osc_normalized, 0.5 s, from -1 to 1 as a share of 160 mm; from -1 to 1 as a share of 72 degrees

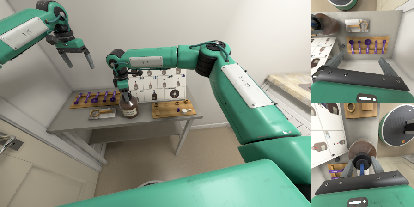R 601 67 150, 0 0 -100, -100 -6 0, 54. L 719 278 293, 0 0 -100, 26 97 0, 110. Camera 135 -13 548, 68 -12 -72, -18 -98 0

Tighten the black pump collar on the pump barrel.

[0.002, 0.000, 0.010, 0.003, 0.000, 0.007, -0.26, 0.002, 0.003, -0.002, 0.000, 0.000, 0.000, -1.00]
